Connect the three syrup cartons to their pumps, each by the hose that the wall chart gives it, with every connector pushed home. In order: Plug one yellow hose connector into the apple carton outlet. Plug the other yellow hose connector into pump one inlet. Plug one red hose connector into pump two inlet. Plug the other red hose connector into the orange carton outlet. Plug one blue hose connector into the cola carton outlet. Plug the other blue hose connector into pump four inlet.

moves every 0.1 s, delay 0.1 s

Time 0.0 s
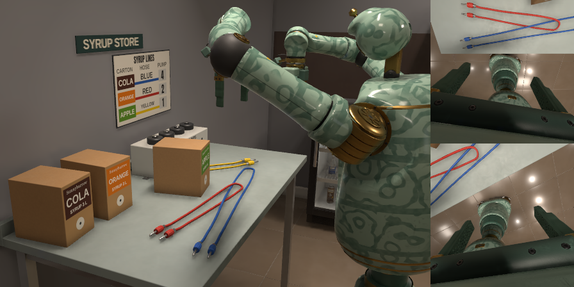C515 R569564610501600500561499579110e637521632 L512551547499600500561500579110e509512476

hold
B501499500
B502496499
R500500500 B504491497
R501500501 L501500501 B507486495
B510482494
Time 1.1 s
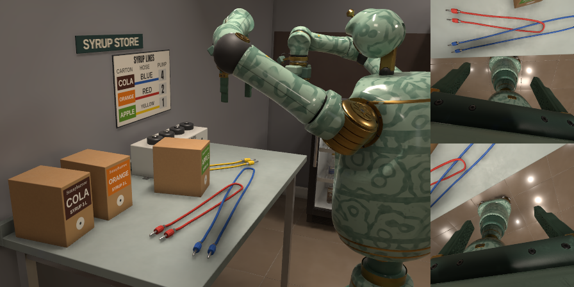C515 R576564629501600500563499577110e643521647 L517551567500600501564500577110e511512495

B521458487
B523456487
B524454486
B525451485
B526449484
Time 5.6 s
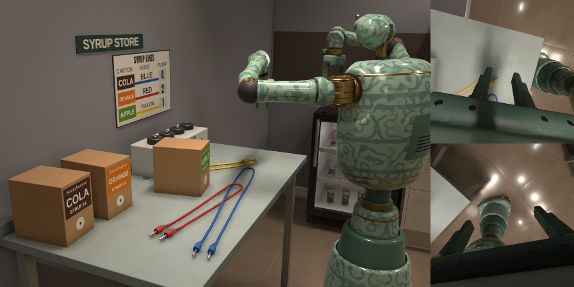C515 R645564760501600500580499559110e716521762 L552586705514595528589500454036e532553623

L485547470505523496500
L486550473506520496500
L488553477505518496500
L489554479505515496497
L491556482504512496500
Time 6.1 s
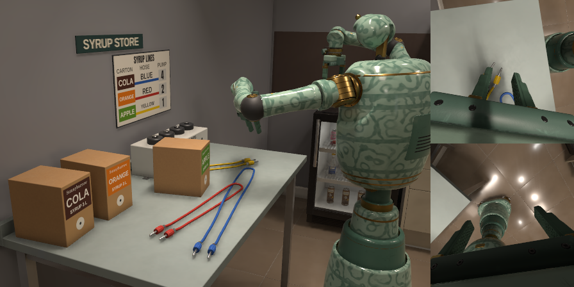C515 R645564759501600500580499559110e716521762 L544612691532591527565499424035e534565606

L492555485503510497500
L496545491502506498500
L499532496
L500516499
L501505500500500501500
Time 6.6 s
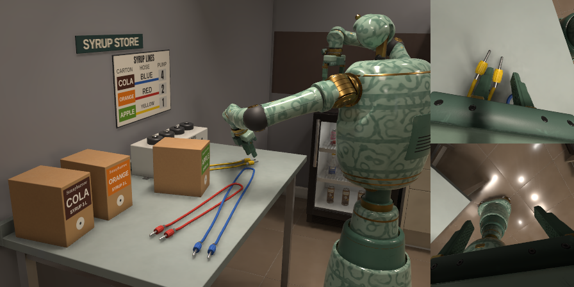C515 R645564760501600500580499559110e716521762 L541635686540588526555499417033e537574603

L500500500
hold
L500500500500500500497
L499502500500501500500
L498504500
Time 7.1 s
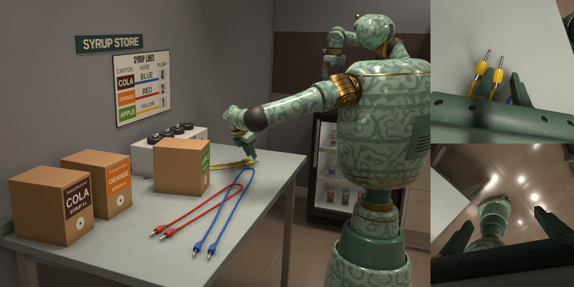C515 R645564759501600500580499559110e716521762 L541636686539588526555500417030e537574603

L496508500500501500500
L495510500
L497513500500501500500
L499514500
L500512500
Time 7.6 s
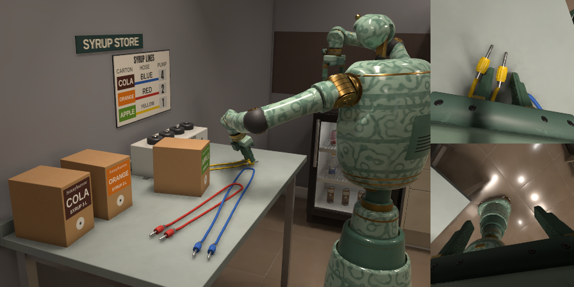C515 R645564759501600500580499559110e716521762 L540641687540588525553500416030e537577605

L500509500
L500506500
L500504500
hold
hold
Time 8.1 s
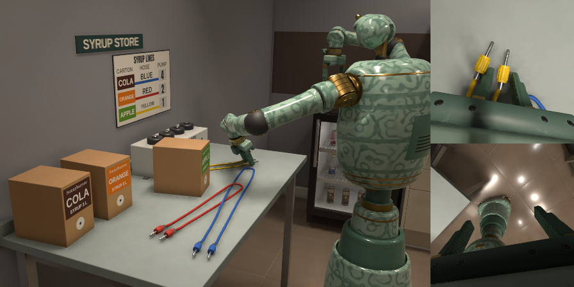C515 R645564759501600500580499559110e716521762 L539645687540588525554500416030e538579606

L501502499500500500470
hold
hold
L501502499
hold
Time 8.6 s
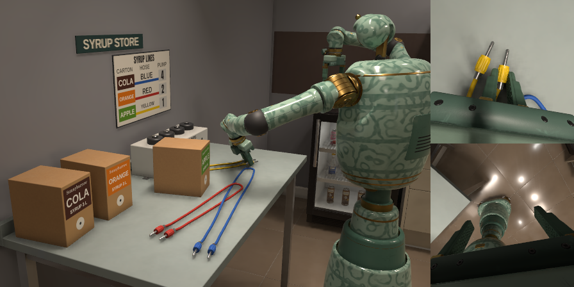C515 R645564760501600500580499559110e716521762 L539645687540588526554500416016e538579605

hold
L501488498499499500500
L500474495499496500500
L497462487500488500500
L495462477500480500500
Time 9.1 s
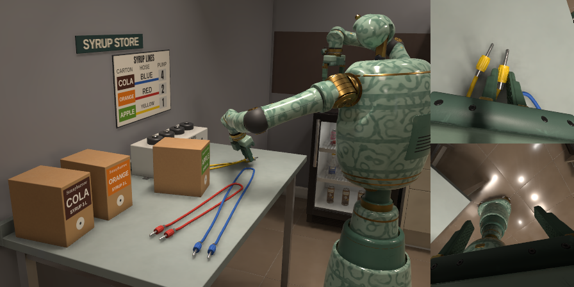C515 R645564760501600500580499559110e716521762 L539638685538589527557500418016e537576603

L494472471500475500500
L493486468500472499500
L492495467500471499500
L492499466500471499500
L492500466500471500500
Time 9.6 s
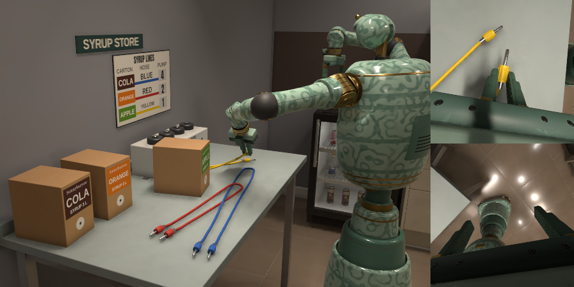C515 R645564759501600500580499559110e716521762 L535628670521588541589500454016e541560583

L491500466500470500500
L491500466500470500500
L492500465500471500500e518470483
L492500465499471500500e518474485
L491499465499471500500e518476486
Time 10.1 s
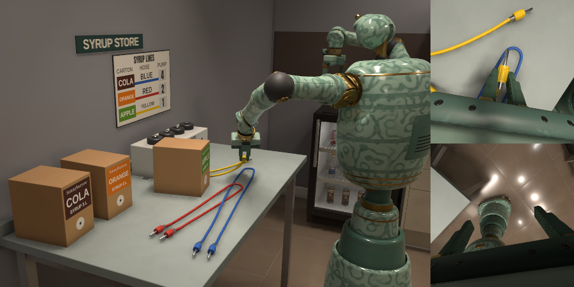C515 R645564760501600500580499559110e716521762 L530628653497588547600500505016e550542570

L491500464499471499500
L491500464500470500500
L492500463500470500500
L492500463500470500500
L492500463499470500500e521502482
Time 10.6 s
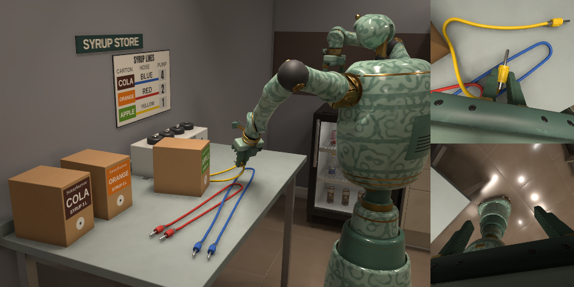C515 R645564759501600500580499559110e716521762 L525628634474588539584500555016e559532563

L492500463499470500500
L492500462500470500500
L491502462500471500500
L485507464499471500500
L479512468499472500500
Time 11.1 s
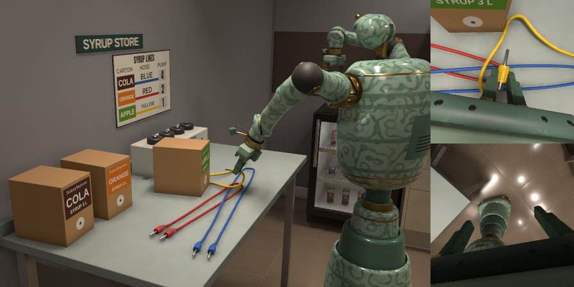C515 R645564759501600500580499559110e716521762 L519629615458588521544499590016e568533556

L477516480499481500500
L479516493500491500500
L487510499
hold
hold
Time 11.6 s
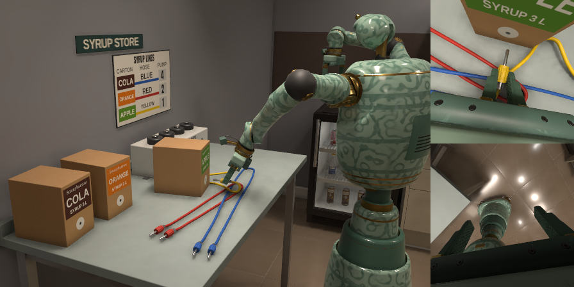C515 R645564760501600500580499559110e716521762 L510636609455589511522499597016e564538557

hold
hold
hold
L499500500
L497500500
L495500499500500501500
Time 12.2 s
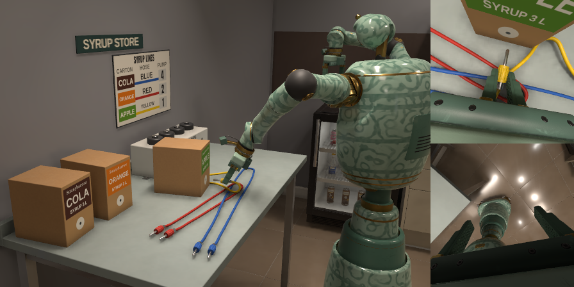C515 R645564759501600500580499559110e716521762 L510635609455588511523499597016e564538557

L494500499500500502500
L493500499
L493500499500500502500
L493500499
L494500499
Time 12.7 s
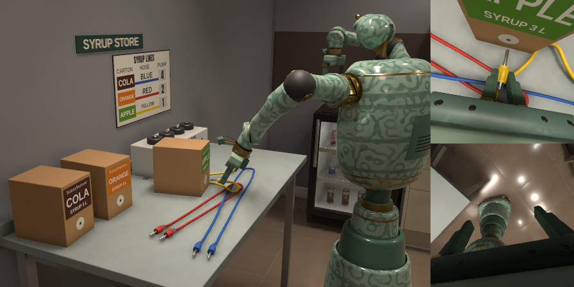C515 R645564759501600500580499559110e716521762 L507635608453587511523500597016e563539558

L494499500500500501500
L494500501
L494500502
L494500501
L494500501
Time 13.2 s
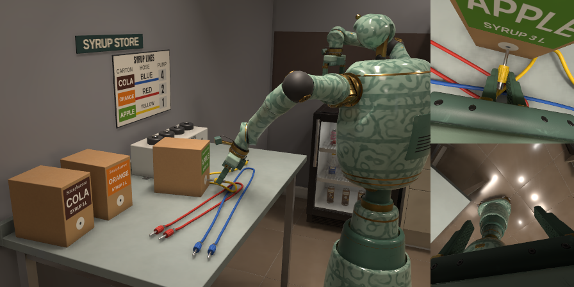C515 R645564759501600500580499559110e716521762 L504635609452587511523500597016e562540559

L494500501
L494500501
L494500501
L494500501
L494500501
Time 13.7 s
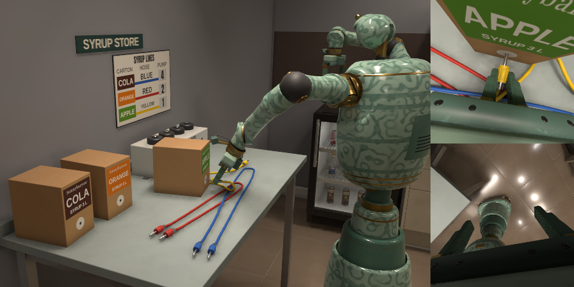C515 R645564759501600500580499559110e716521762 L501635609452587511522500597016e560540560

L493500502
L491500502
L491500502
L492500502
L490500502
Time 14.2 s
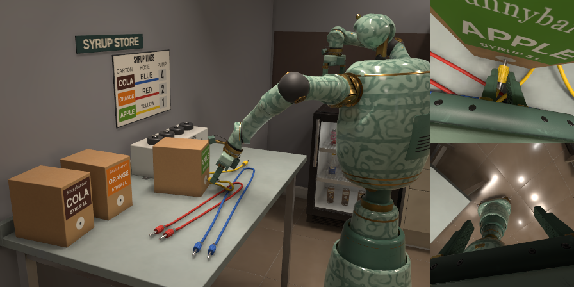C515 R645564759501600500580499559110e716521762 L499635610452587511522500597016e559541561

L488501502
L487501503
L486501503
L489501503
L490501502
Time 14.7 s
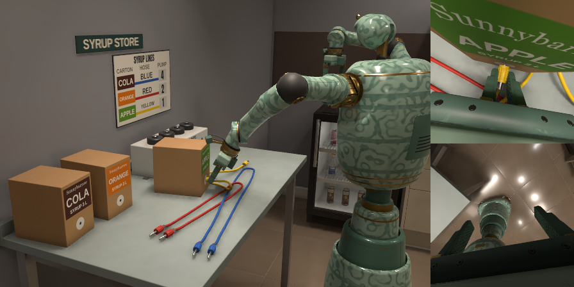C515 R645564759501600500580499559110e716521762 L496635610452587511522500597016e558542562

L488501502
L487501503
L486501503
L498502500500500500500
hold
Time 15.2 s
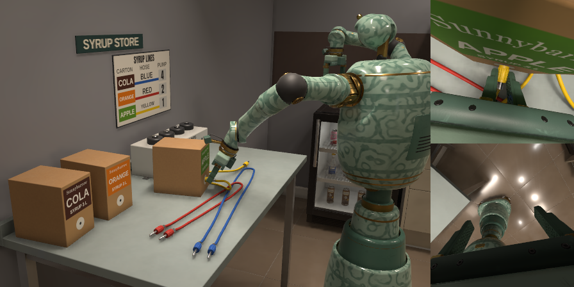C515 R646564759501600500580500559110e716521762 L495635610453588510523500597016e557542562

hold
hold
hold
L499500500
hold
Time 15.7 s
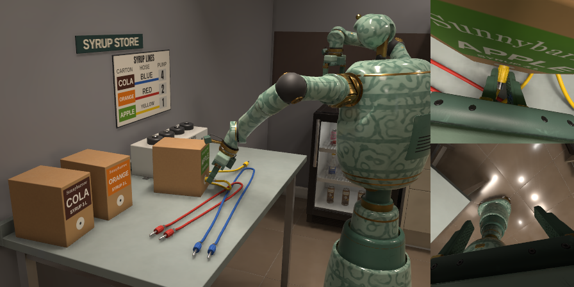C515 R645564759501600500580499559110e716521762 L495635610453588510523501597016e557542562

hold
hold
L499501500500500500510
hold
hold
hold
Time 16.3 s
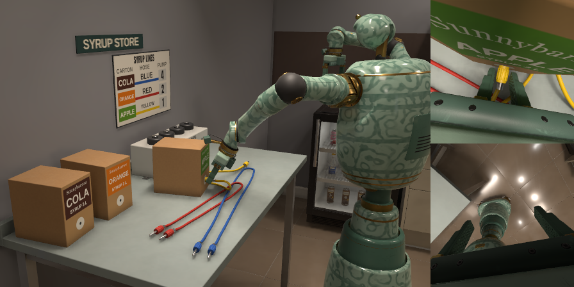C515 R645564759501600500580499559110e716521762 L495635610453588511523500597026e557542562

hold
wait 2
L503489499500500500503
L507476499500500500504
L513468509500507500500
L518467523500516500500
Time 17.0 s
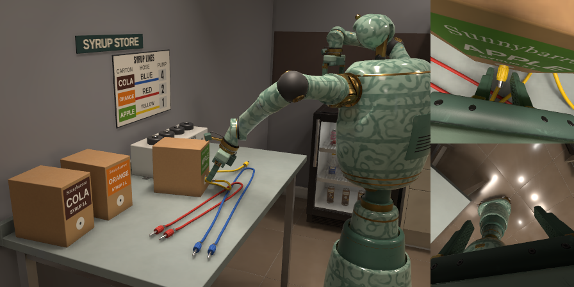C515 R645564759501600500580499559110e716521762 L496631610453588510523500597030e560539561

L521476535500524499500
L521489542500528499500
L520498547501530500500e491506505
L520501548501531500503e487511508
L521501547501531500500e486512509
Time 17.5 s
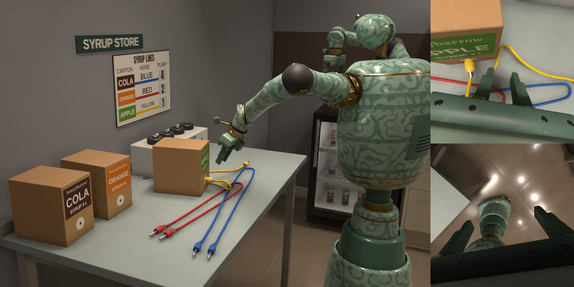C515 R645564759501600500580499559110e716521762 L507621627462588528560501580030e561535560

L521501546500531499500
L521501545500531499500
L521501545500531500500
L521501545501531500500
L521501544501531500500
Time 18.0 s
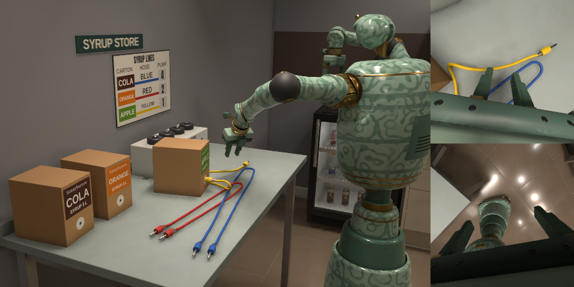C515 R645564759501600500580499559110e716521762 L518622651483588543593500537033e553543567

L522501544500531500500
L522502543500531500500
L521510543500530500500
L520519541500529500500
L515525529500521500500
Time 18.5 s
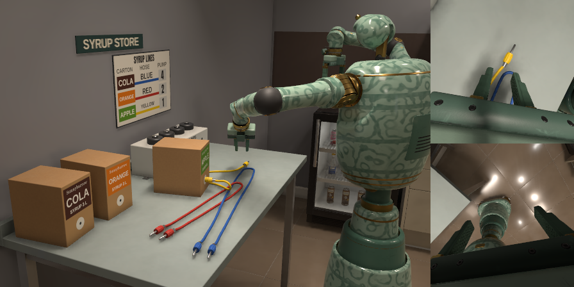C515 R645564759501600500580499559110e716521762 L530624673508589546598500482033e542556581

L508526513500510500500
L502518502
L500507500
L500501499
hold
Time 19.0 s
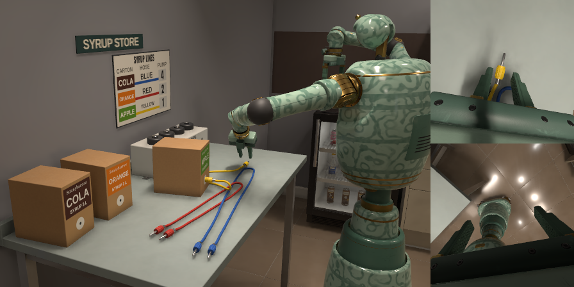C515 R645564759501600500580499559110e716521762 L534634681517589543593500463033e539565590

L500500499500500500497
L500502500
L500505501501501500500
L500509501501502500500
L500512501501502500500e499503504
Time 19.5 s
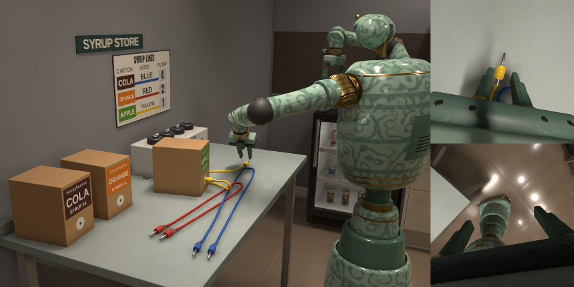C515 R645564759501600500580499559110e716521762 L534636681517588543593500463030e539566590

L500514500500502500500e499503504
L500515500e499504505
L500514499500500500500
L500510500
L500506500
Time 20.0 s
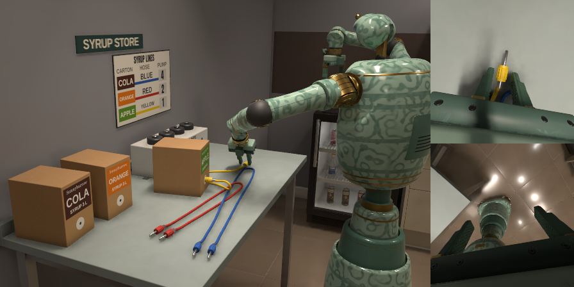C515 R645564760501600500580499559110e716521762 L534643682519588543592500460030e538568592

L500504500
hold
hold
hold
L501502499500500500470
hold
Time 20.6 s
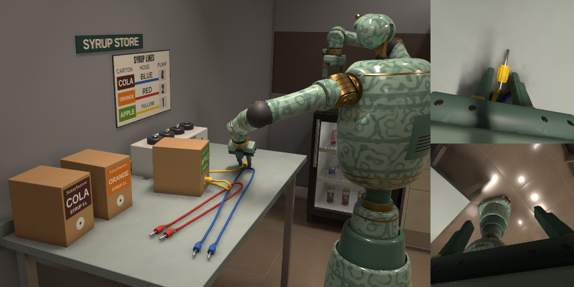C515 R645564759501600500580499559110e716521762 L534644682519588544592500460030e538569593

hold
hold
hold
hold
L500489499499499500500
L498475497499497500500
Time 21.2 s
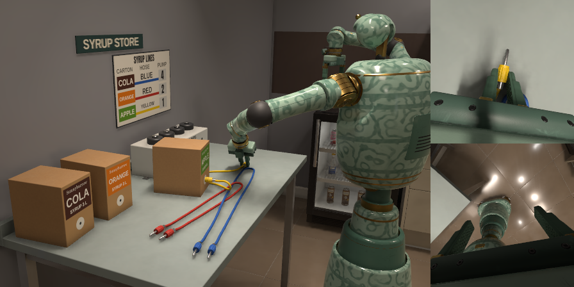C515 R645564759501600500580499559110e716521762 L534644682518588544592501461016e539569592

L488463492501489503500
L479463486502482506500
L472473482501476509500
L470487480500474509500
L469497479500473510500
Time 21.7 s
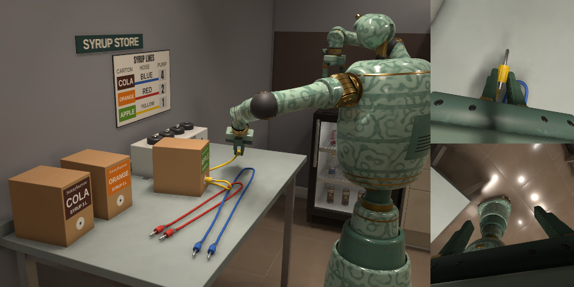C515 R645564759501600500580499559110e716521762 L524629676497588547599510488016e541559584

L469501478499473510500
L469502476498473510500
L469501475497472509500
L470501476496472509500
L470501475495473509500
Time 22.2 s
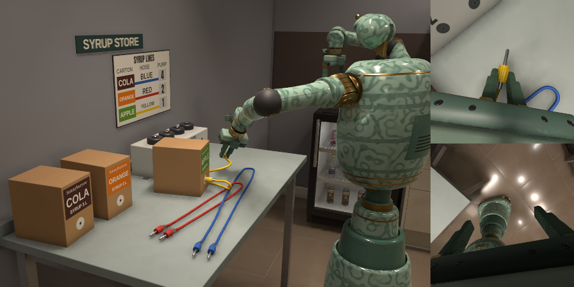C515 R645564759501600500580499559110e716521762 L508629665461585535590527535016e543556579

L471501474494473509500
L472501473493472508500
L471502473492472507500
L469503474492473506500
L465508475492474505500
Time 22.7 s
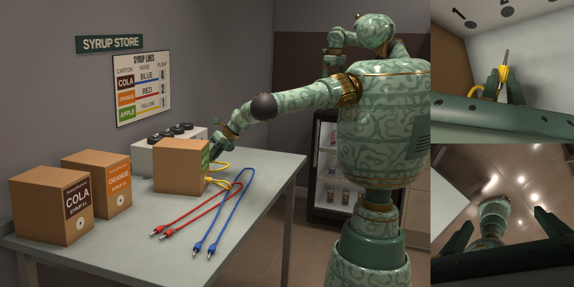C515 R645564759501600500580499559110e716521762 L492630652440580502559543568016e541561584

L461512476492476504500
L465514484494484503500e492515525
L474513493497493501500
L487507498
L497502499500500500500
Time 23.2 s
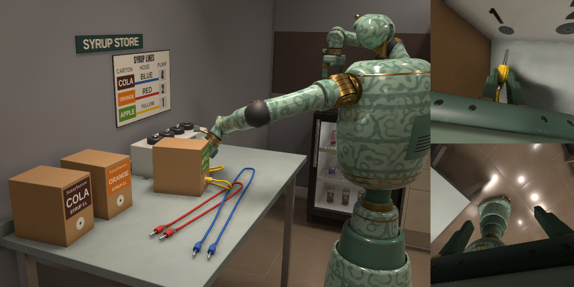C515 R645564760501600500580499559110e716521762 L475636644439576477535552578016e537569595

hold
hold
L500500500
L498500500
L496499500
L494498500
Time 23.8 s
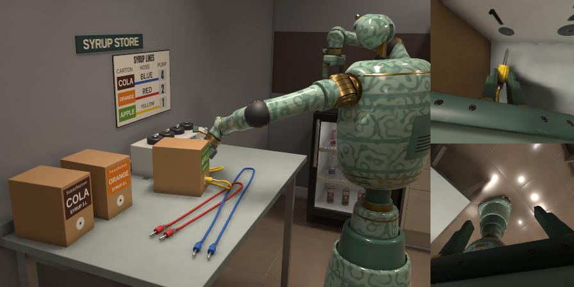C515 R645564760501600500580499559110e716521762 L474636644439576477535552578016e537569596

L494498500
L495498500
L495498500
L495498500500501501500
L494499500
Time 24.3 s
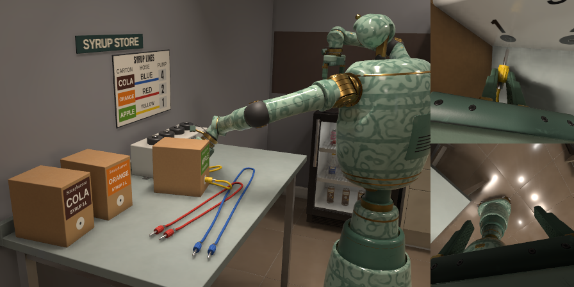C515 R645564759501600500580499559110e716521762 L471635644439576477535552578016e537569597

L494499500
L495499501
L495499502
L495499502
L495499502
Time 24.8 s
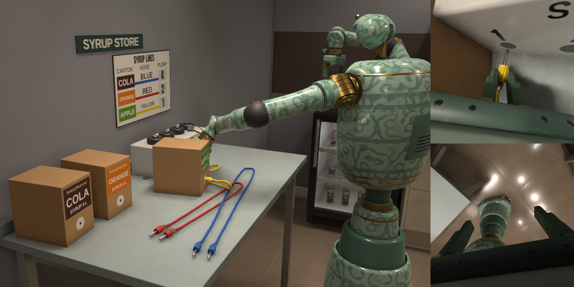C515 R645564759501600500580499559110e716521762 L468635645438575477535553578016e537570599

L495499502
L494499502
L493501503
L494501502
L495501502
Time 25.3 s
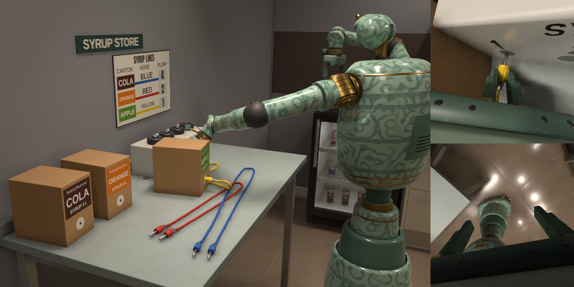C515 R645564759501600500580499559110e716521762 L465635646438575477535553578016e536571601

L494501502
L492501503
L492501503
L493501502
L492501503
